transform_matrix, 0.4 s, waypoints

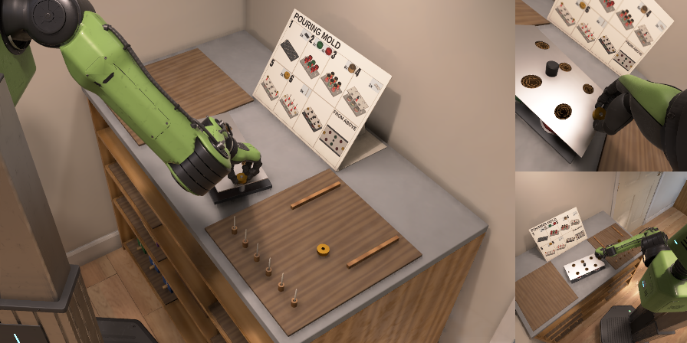R 277 -456 62, -1 2 -100, 63 -78 -2, 22, tips 13 27 124, 24 63 125, 6 64 124, -10 40 64. Base. Camera -799 -544 1120, 72 3 -69, 6 -100 1
matrix: 0.777 0.629 -0.013 0.277 0.630 -0.777 0.017 -0.456 0.000 -0.022 -1.000 0.062; gripper: 0.022; thumb: 0.013 0.027 0.124; index: 0.024 0.063 0.125; middle: 0.006 0.064 0.124; ring: -0.010 0.040 0.064
base: 0.000 0.000 0.000

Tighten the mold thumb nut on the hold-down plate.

matrix: 0.996 -0.093 -0.004 0.278 -0.093 -0.995 0.039 -0.458 -0.008 -0.038 -0.999 0.063; gripper: 0.006; thumb: 0.019 0.051 0.116; index: 0.022 0.052 0.122; middle: 0.006 0.055 0.121; ring: -0.010 0.040 0.059
